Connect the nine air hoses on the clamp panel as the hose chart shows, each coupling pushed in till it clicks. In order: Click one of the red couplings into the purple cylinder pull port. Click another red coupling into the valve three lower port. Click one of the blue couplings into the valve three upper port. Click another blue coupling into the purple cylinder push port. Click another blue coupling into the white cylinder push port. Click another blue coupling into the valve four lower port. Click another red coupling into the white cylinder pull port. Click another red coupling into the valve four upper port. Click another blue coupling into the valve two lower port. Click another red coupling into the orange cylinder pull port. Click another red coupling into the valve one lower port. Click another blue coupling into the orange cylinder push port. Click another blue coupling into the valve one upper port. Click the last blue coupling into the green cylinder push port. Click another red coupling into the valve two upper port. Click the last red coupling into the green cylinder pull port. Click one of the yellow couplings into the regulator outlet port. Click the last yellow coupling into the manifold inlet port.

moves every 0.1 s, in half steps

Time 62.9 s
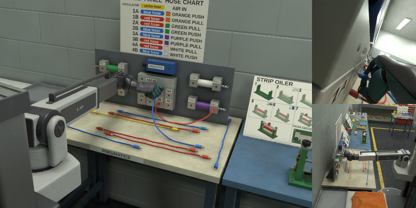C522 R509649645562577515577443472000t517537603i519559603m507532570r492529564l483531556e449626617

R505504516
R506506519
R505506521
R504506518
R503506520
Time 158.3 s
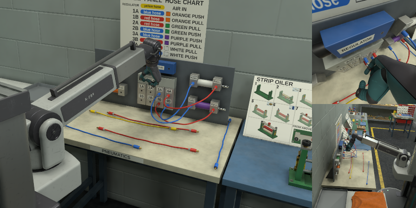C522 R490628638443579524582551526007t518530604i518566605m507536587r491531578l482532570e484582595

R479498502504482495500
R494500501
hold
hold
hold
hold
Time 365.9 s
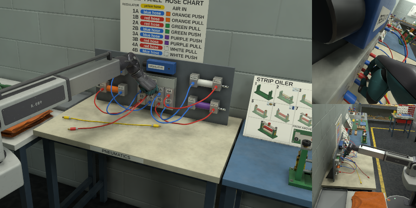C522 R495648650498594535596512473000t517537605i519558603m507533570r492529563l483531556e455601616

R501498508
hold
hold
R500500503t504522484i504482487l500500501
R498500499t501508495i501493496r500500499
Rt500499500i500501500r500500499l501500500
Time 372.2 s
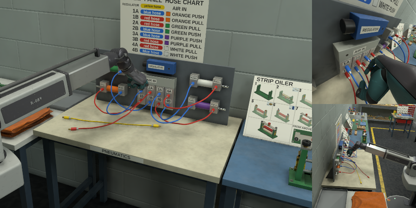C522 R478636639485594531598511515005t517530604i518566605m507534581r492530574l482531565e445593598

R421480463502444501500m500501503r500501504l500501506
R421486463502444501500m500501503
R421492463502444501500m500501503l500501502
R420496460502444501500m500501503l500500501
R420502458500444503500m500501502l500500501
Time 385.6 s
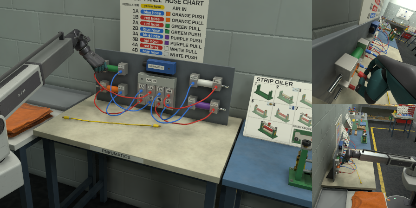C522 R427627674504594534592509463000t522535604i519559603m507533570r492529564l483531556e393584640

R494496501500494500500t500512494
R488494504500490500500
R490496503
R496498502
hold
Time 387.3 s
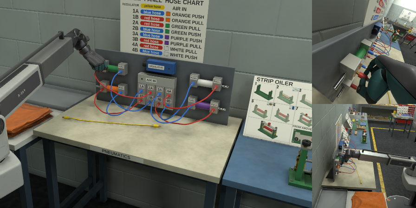C522 R426627676503594534594509467000t520535604i519559603m507533570r492529564l483531556e393583641

R509502509t502515491i504485489
R507502510t502518489i504483487
R506502512t503521487i505481485
R506500509t504523485i506479483
Rt505525482i506477480
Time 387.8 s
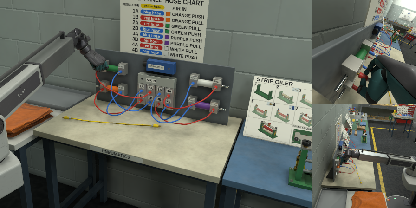C522 R427627677503594534594509467000t518536604i519558603m507533570r492529564l483531556e394584642

Rt505526481i506477479
hold
R504502508
R505502511
R507502515
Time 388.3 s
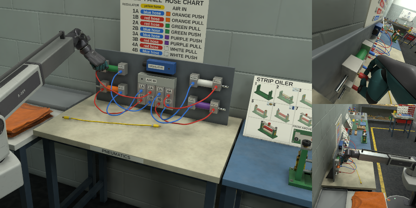C522 R427627678503594534594509467000t518536604i519558603m507533570r492529564l483531556e394584642

R507502517
R506502519
R505504521t505526479i506477480
R503502517
R501502516
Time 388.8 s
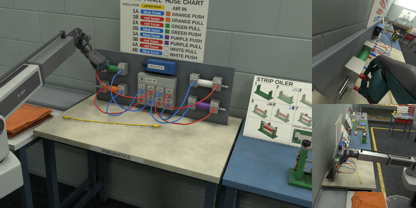C522 R428626679503594534594509466000t515537604i519558602m507533570r492529564l483531556e395583644

hold
R503504507
R502504501
R501504496
R499504492497498500500
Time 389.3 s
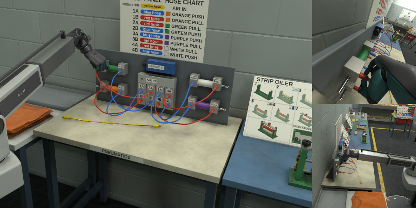C522 R428627679503594534594509467000t516537604i519558602m507533570r492529564l483531556e394583644

hold
R499502494
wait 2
R501502496t502515491i503487492r500500499l500500501
R501502498t499500500i500501500r500500499l499500500
Rt500499500r499500500l501500500
Rr499500500l501500500
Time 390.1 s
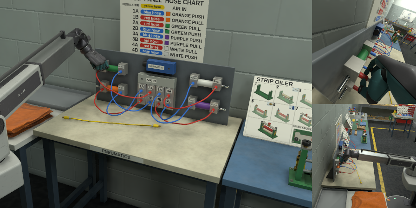C522 R427627679503594533594509467000t517536605i519560603m507533570r492529564l482531556e394583643

R502502497t500499499i500499500r500501500
R502498497t500499499i499500500r501500500
R498482489500496500500t499495501i499504501m500500501l500500501
R493466478502492501500t499494499i499505501m500502505r500501505l500499505
R484456464502480501500t500496499i499504501m500501510r499501506l500500509
R475458453503468500500t501499499m499502512l500500508
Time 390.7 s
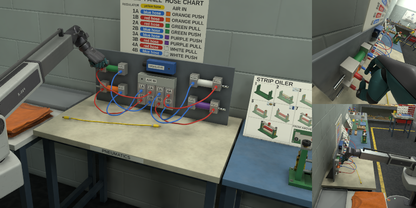C522 R425621675500594534596509474006t517529604i518565604m507534575r492530569l483530560e393579637

R462472446503460500500i500500501m499501507r499500506l500501508
R452486444503456502500m500502505r500500505
R446500442503454502500m500501503r500501504l500502505
R441506438503456502500m500501503r500501502l500501502
R445508446502466501500m500501503r500501502l500501502
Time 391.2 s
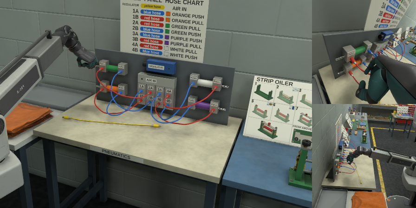C522 R412618660487593534599509512006t518530604i518566605m506535584r492531577l482532569e387577612

R453508456500476503500l500501502
R473506476500486503500
R493502490
hold
hold
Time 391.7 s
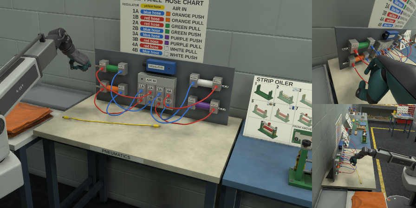C522 R405619654482593533597510524007t518530604i518566605m507536586r492531578l482533570e384578603

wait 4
R504500501
hold
hold
hold
B501496500
B505486500
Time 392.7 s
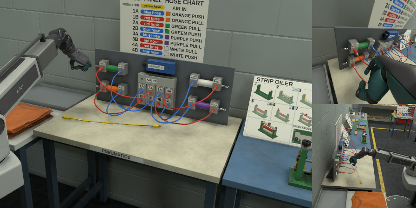C522 R406619653482593533597510524007t518530604i518566605m507536586r492531578l482533570e384578603

B510472500
B514459500
B517449500
B518445501
B518445501
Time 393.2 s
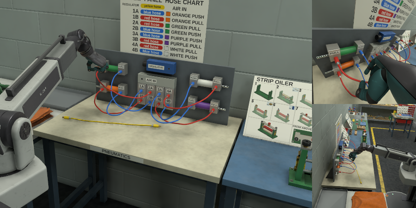C522 R431619648482593533597510524007t518530604i518566605m507536586r492531578l482533570e407578598

B516450500
B513461500
B509474500
B504488500
hold
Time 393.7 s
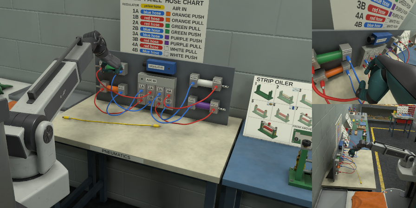C522 R446619645482593533597511524007t518530604i518566605m507536586r492531578l482533570e424578594

hold
R500500500
hold
hold
hold
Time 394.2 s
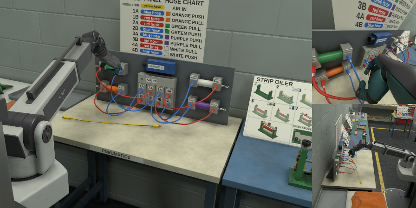C522 R445619645482593533597510524007t518530604i518566605m507536586r492531578l482533570e424578594

R481514492500488500500
R459530485503474500500
R437544477503462500500
R428552473503456500500
R424560473503452500500
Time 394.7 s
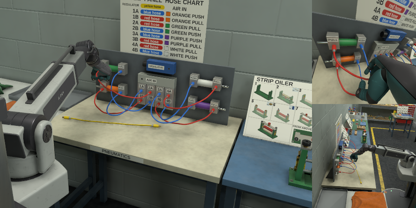C522 R433627640476592529588509546007t518530604i518566605m507536586r492531578l482533570e419586586

R421562473503450500500
R423564477503450502500
R423568477503450502500
R425570478503450502500
R426572479503450502500
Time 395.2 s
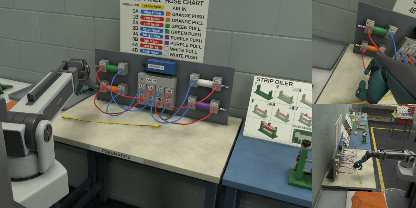C522 R412645634465592518560506580007t518530604i518566605m507536586r492531578l482533570e413602575

R430574482503452502500
R434578482502456504500
R440580484502460504500
R448580487500464503500
R464572492502474501500
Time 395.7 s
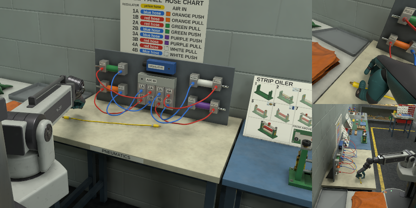C522 R394665629460591506526505596007t518530604i518566605m507536586r492531578l482533570e409619573

R482556494502486501500
R495532497499494502500
R500512500499498502500
hold
hold
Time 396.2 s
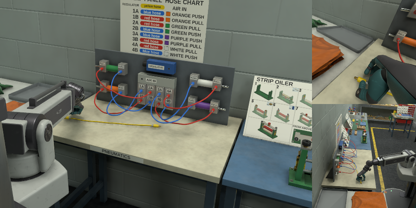C522 R392673628459591504519505598007t518530604i518566605m507536586r492531578l482533570e409625573

R503512502
R503524502500498500500
R504530501
R503526500
R503518500
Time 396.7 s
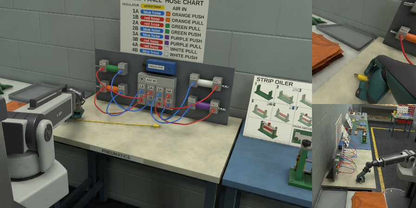C522 R392678628459591504519504598006t518530604i518565604m507536586r492531578l482533570e409629574

R503512500498500499500
hold
hold
R501508498t500501500i499502503
Rt500504500i500498502
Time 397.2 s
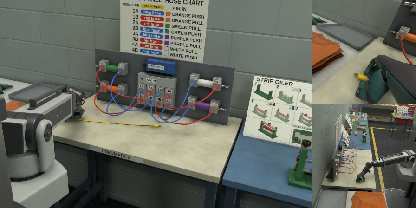C522 R392678629459591504519504598005t518530604i519564603m507536586r492531578l482533570e409630574

Rt500505500i500497501
hold
Rt499503500i500497501
Rt500506497i501495498m500500499r500500498l501500500
Rt501517491i503485491m500499496r500499496l501499497
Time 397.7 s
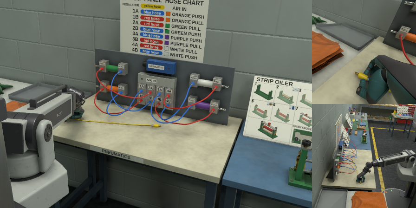C522 R392679628459591503519505598000t518534603i519559602m507536586r492531578l482533570e409630574

Rt503527483i505477482m500498496l501499496
Rt503527482i505477481m500498496r500499496l501499496
Rm500498496r500499496l502499496
Rm500499496r500499496l502500496
Rm500499496r500499496l501500496
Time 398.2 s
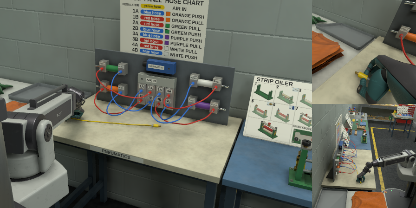C522 R392679628459591503519505598000t519536603i519558602m507534579r492530572l484531563e409630574

Rt503526481m500499496r500499496l501499496
Rm500499496r500499496l500499496
R498490503m500499496r500499496l500500497
R492466504m500499496r500499496
R480432508t503524482i505478483m500499496r500500496l500501498
